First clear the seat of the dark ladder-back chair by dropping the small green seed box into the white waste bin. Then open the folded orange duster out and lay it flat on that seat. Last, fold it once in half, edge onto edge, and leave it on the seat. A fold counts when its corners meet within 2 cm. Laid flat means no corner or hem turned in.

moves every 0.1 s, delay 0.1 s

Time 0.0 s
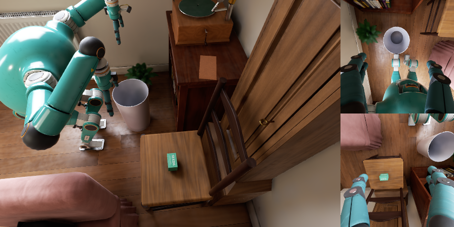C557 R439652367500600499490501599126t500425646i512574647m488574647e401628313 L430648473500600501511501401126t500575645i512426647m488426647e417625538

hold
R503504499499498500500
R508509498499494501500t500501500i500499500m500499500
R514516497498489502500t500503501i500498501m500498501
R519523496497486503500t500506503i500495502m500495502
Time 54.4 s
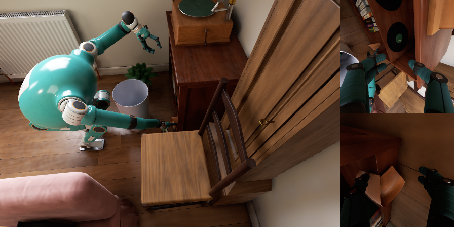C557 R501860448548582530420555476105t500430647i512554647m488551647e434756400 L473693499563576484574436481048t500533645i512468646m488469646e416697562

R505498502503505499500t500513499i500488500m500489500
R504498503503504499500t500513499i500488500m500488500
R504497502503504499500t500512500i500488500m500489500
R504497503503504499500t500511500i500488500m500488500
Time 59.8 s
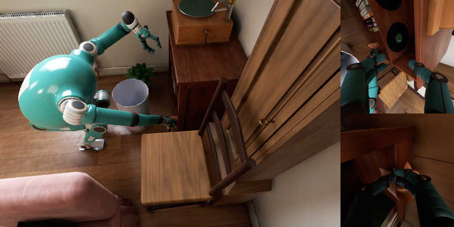C557 R507850454554579531420559489000t500487643i512502644m488504645e440748402 L473693499563576484574435481048t500533645i512468646m488469646e416697562

R504483518
R505484518500500500500
R504486516
R502492509
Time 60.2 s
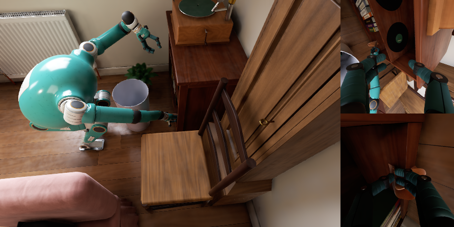C557 R509843461554578531420559489000t500487643i512502644m488504645e442743406 L473693499563576484574436481048t500533645i512468646m488469646e416697562

R501497503
hold
hold
hold
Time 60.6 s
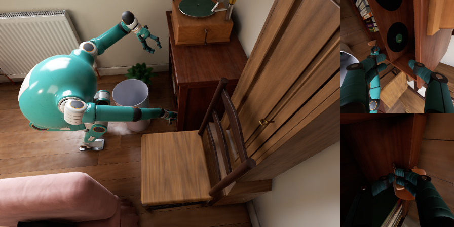C557 R509842462554578531420559489000t500487643i512502644m488504645e442742406 L473693499563576484574435481048t500533645i512468646m488469646e416697562

hold
hold
R498492501
R496481502
R495470503i500487494
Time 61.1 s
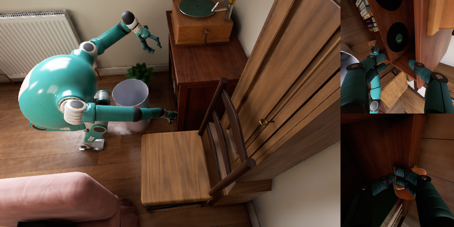C557 R509838463554578531420559489000t500487643i512502644m488504645e446738403 L473693499563576484574436481048t500533645i512468646m488469646e416697562

R492465503
R490462502
R487463500t500518491
R484464497m500485492
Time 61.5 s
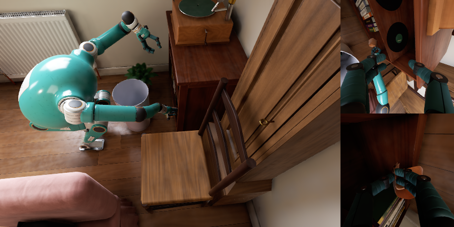C557 R504823463554578531420559490000t500487643i512502644m488504645e453725395 L473693499563576484574435481048t500533645i512468646m488469646e416697562

R482466495
R481468493500499500500
R481470493
R484476494
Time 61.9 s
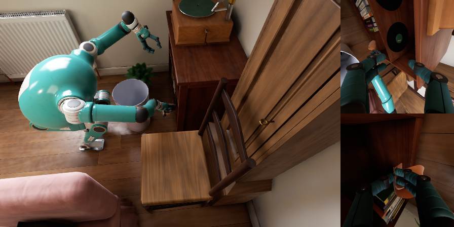C557 R496809460554578531420559489000t500487643i512502644m488504645e457713387 L473693499563576484574435481048t500533645i512468646m488469646e416697562

R489484497
R495492498
hold
hold
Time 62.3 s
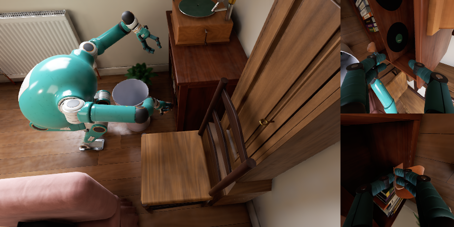C557 R493804459554578531420559489000t500487643i512502644m488504645e458710384 L473693499563576484574436481048t500533645i512468646m488469646e416697562

hold
hold
hold
hold
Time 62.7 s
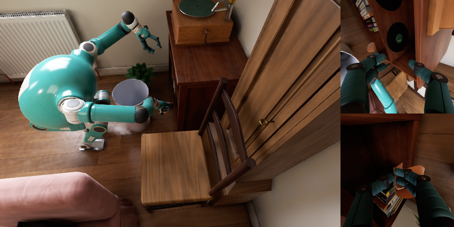C557 R493804459554578531420559489000t500487643i512502644m488504645e458710384 L473693499563576484574436481048t500533645i512468646m488469646e416697562

R499497500e499499499 L500497500e501497499
R499491500e499498495 L499491500e501493498
R500484500e498494493 L499484500e501488497
R500479500e497490493 L499479500e501483497
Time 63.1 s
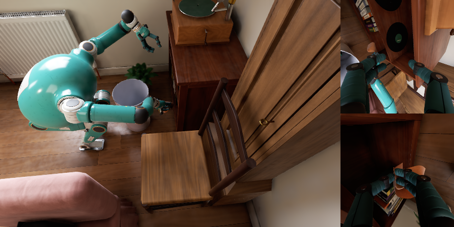C557 R493801459553579531420559489000t500487643i512502644m488504645e457709382 L473690499562577484574436481048t500533645i512468646m488469646e416695561

R501472500e496484492 L499473500e501478495
R501473499e495483494 L499473500e499477496
R501474500e494482496 L499474500e497477497
R501476500500500499500e494482498 L500476500e495477498
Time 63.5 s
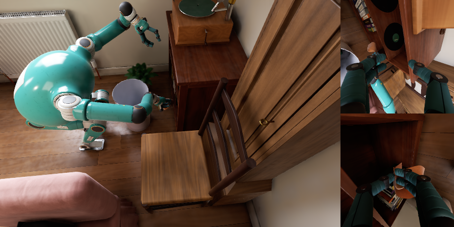C557 R493789459554578531420559489000t500487643i512502644m488504645e455701380 L473678499562576484574436481048t500533645i512468646m488469646e416685560

R500477500e494481498 L500478500e495477499
R500479500e494483499 L500480500e495479499
R500480500e493483499 L499480500500500499500e494480499
R500480500e492482500 L499479500e494479499
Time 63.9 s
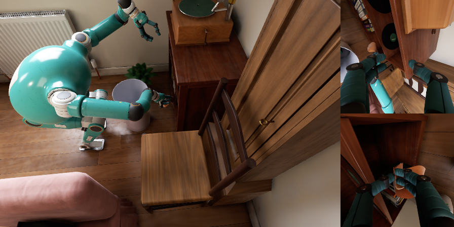C557 R493780459554578531420560489000t500487643i512502644m488504645e452693379 L473669499563576484574435481048t500533645i512468646m488469646e413675559

R500478500e492481500 L500478500e493477499
R500479500e492481500 L500479500e493476499
R500480500e492481501 L500480500e493477499
R500479500e492481501 L501479500e494477499
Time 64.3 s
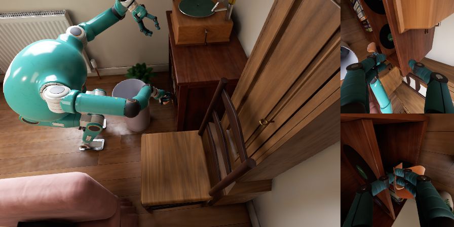C557 R493770459554578531421560489000t500487643i512502644m488504645e449685379 L472659499563576484574435481048t500533645i512468646m488469646e411665559

R500479500e492481500 L501480500e494477499
R500481500e492483501 L500481500e494477499
R500482500e492484501 L500482501e494478499
R500483500e492485500 L501483501e494479499
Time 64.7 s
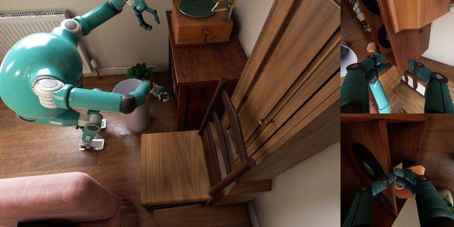C557 R493762459554578531421560489000t500487643i512502644m488504645e445677379 L473651499563576484574435481048t500533645i512468646m488469646e408656558

R500486499500500501500e492487501 L502485500500500501500e494480499
R499491499e492492501 L501491500e495484500
Re495499500 L501497500
R499501500
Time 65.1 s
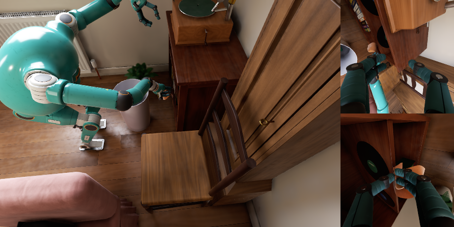C557 R493758459554578531420559489000t500487643i512502644m488504645e442674380 L473647499562577484574436481048t500533645i512468646m488469646e406650558

hold
hold
hold
hold
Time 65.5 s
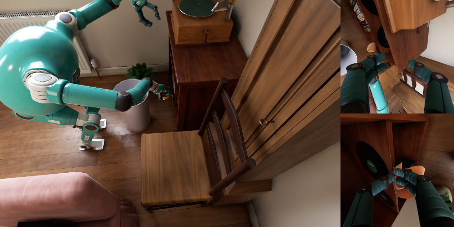C557 R493758459554578531420559489000t500487643i512502644m488504645e442674380 L473647499562577484574436481048t500533645i512468646m488469646e406650558

hold
hold
hold
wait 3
R499488500
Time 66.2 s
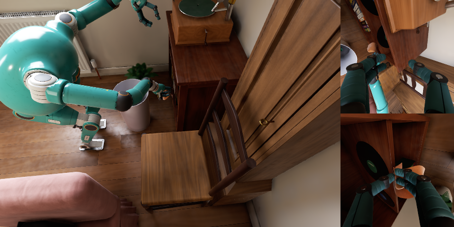C557 R493758459554578531420559489000t500487643i512502644m488504645e442674380 L473647499562577484574436481048t500533645i512468646m488469646e406650558

R499475500
R498461500
R497451499
R497445499
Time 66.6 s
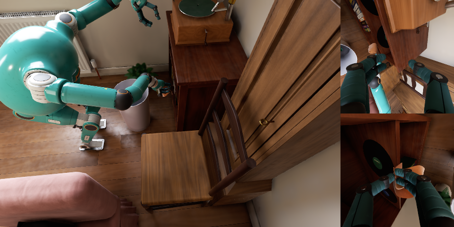C557 R492743459554578531420559489000t500487643i512502644m488504645e444664376 L473647499562577484574436481048t500533645i512468646m488469646e406650558

R497444499
R497444500
R497445499
R497444499
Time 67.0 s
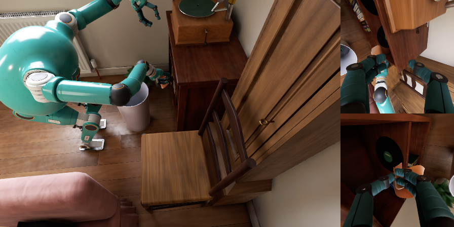C557 R491719459554578531420559489000t500487643i512502644m488504645e445650371 L473647499562577484574436481048t500533645i512468646m488469646e406650558

R497444499e496464493
R497444500e495465495
R496444499e494469494
R496445499e493470495
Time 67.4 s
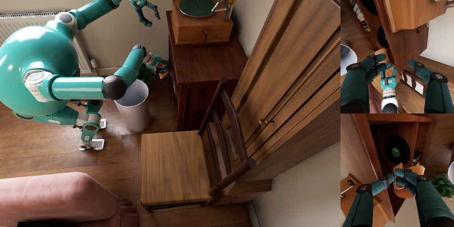C557 R490695458554578531420559490000t500487643i512502644m488504645e443636368 L473647499562577484574436481048t500533645i512468646m488469646e406650558

R498444499e492470498
R503445501
R508448504
R519451509501499498500
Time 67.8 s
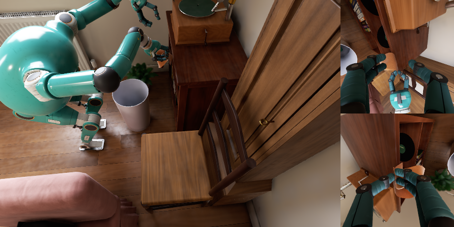C557 R491671459554578531420559490000t500487643i512502644m488504645e440624369 L473647499562577484574436481048t500533645i512468646m488469646e406650558

R528458513502499496500
R538468516503500494500
R544478519504500493500e503500530
R547486520504500493500e502503532
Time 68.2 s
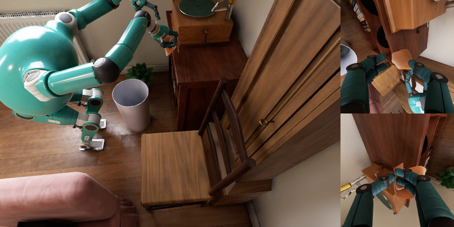C557 R506657465559573534425565491000t500487643i512502644m488504645e440622379 L473647499562577484574436481048t500533645i512468646m488469646e406650558

R545490519503500493500e502508534
R535494514502501495500
R524497510502501496500
R512498505
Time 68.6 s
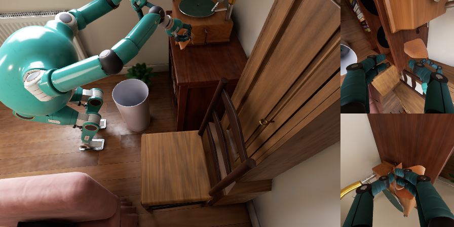C557 R522653472564568536429570494000t500487643i512502644m488504645e440625391 L473647499562577484574436481048t500533645i512468646m488469646e406650558

R504500502
R501500500
hold
hold
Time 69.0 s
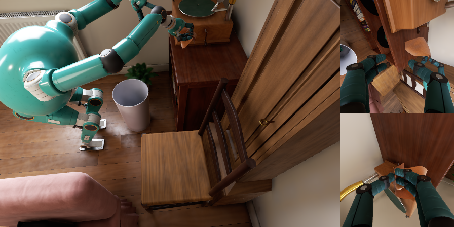C557 R523653472565567536430571494000t500487643i512502644m488504645e440626392 L473647499562577484574436481048t500533645i512468646m488469646e406650558

hold
hold
hold
hold
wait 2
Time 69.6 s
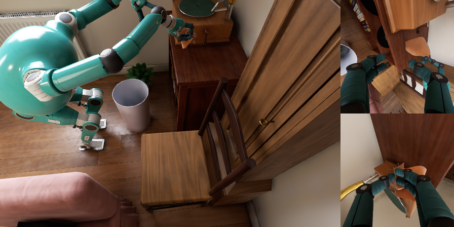C557 R523653472565567536430571494000t500487643i512502644m488504645e440626392 L473647499562577484574436481048t500533645i512468646m488469646e406650558

hold
hold
hold
R495499492500503501500 L498506494496500500500
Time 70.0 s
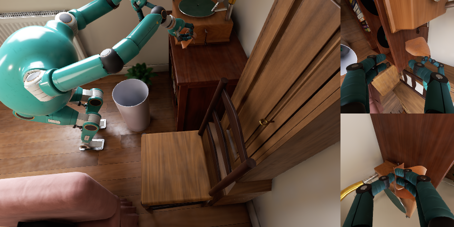C557 R523653472565567536430571494000t500487643i512502644m488504645e440626392 L473647499562577484574436481048t500533645i512468646m488469646e406650558

R489499483500506502500 L496513487492501499500t500499500
R482498474500509503500 L494521480488502499500i500501500
R478498469500512505500 L492527475484503498500i500501500
R476498465501514506500e495485472 L491530471482503498500
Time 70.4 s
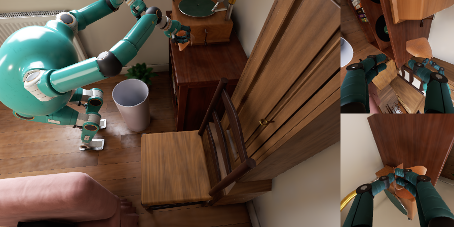C557 R516652462566569528427568504000t500487643i512502644m488504645e440622382 L471655491563572470573432491047t500533645i512468646m488469646e403658561

R474499463501515506500e493485471 L491531470481503498500
R474499461500515506500e492487472 L491530470481504498500i500501500m500501500
R475500460500515507500e492489474 L491531471481504498500
R476501460500516507500 L491531470481503499500
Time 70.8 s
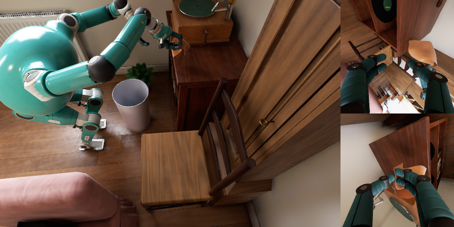C557 R505652445565574515424562521000t500487643i512502644m488504645e437617369 L467668478563559449571430507047t500532645i512469646m488469646e397674562

R477501459500516507500 L492530469481503499500m500500501
R478503458500515507500 L494529468481503498500t500496500i500503500m500502500
R480505458500515507500 L495528468481503498500t500499500i500500501m500500501
R482506457500515506500 L496528465481503498500i500501500m500501500
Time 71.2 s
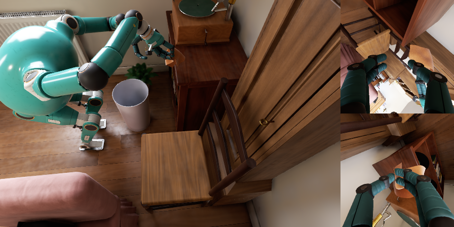C557 R495653427560580501426555539000t500487643i512502644m488504645e433615358 L464680463561540432571433524044t500530645i512470647m488470647e391694557

R484506457500515506500e489498475 L498527462481503498500
R486508456500515506500e488499475 L501527458482503498500
R488509456500515506500e488501475 L503527453482503498500
R489511455500515506500 L505525450482502498500
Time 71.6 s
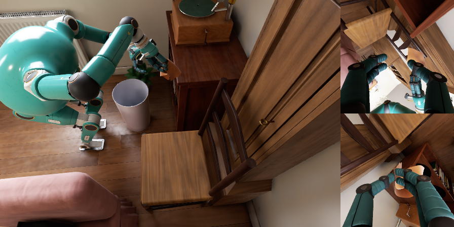C557 R489657408552585489433549555000t500487643i512502644m488504645e428615347 L464691445558518421571440538044t500531645i512470646m488470647e386714542

R489511456501514506500 L507523449482502498500
R489512455501514506500 L508521448483503498500e501521459
R490511455500514506500 L508520447483503499500e509510465
R490511455500515506500 L509519447482503499500
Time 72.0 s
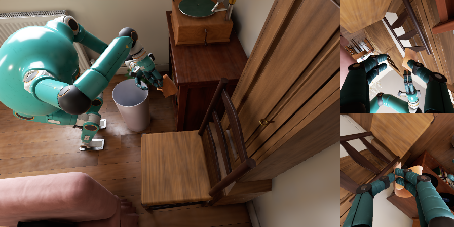C557 R484662388542589480442543569000t500487643i512502644m488504645e422618336 L468699422555496417571451550044t500531645i512470646m488470647e386724524

R490511455500515506500 L509519447482503498500
R490511455500514506500 L510520447482502498500
R490510457500514505500 L510520449483502499500e542478461
R490509460500513505500 L509518451483503499500e530484447
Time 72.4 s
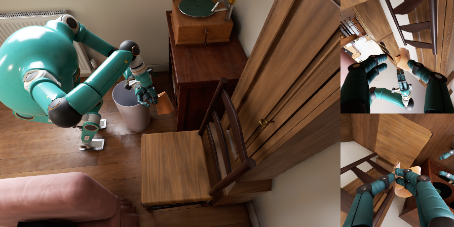C557 R479666369529592473455538581000t500487643i512502644m488504645e416622326 L472707399552473419572464559044t500531645i512470646m488470647e403716511

R491509464500512504500 L507517454485503499500
R494508471500509503500 L506514464488502499500
R496505479500507503500 L504510475492501499500
R498502489 L503505487496500500500
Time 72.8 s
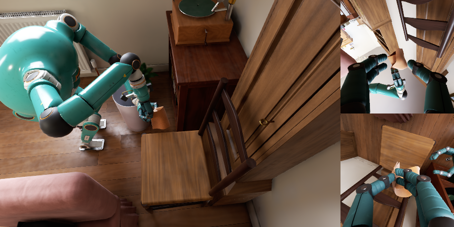C557 R475670356520593470465536586000t500487643i512502644m488504645e411624321 L474712383548457424574473562044t500531645i512470646m488470647e408712488

R499501496
L501501500
L500501500500500500500
hold
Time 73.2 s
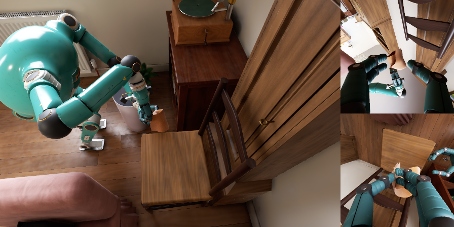C557 R475670355520593469465536587000t500487643i512502644m488504645e411624321 L474713382549456425574474562044t500531645i512470646m488470647e408711485

hold
hold
hold
L503494493500497502500t500499500m500501500
